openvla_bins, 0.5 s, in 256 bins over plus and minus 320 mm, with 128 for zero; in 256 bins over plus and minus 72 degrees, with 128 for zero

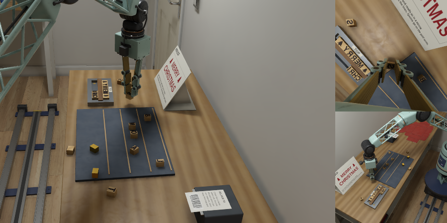R -153 -91 1604, -8 85 51, 81 36 -47, 24. Base. Camera 820, 7 -86 -51

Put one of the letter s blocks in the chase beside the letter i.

83 113 145 132 80 100 21 128 128 128
